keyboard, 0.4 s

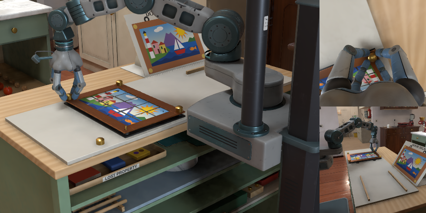R -322 643 1676, 0 100 0, 48 0 88, 29, tips 0 -24 157, 24 0 156, 0 24 157, -24 0 157. Base. Camera 1493, -1 38 92, 100 2 0

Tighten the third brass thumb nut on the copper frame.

> w1 q51 z4 thumb 0 -2 1 index 2 0 1 middle 0 1 0 ring -1 0 0
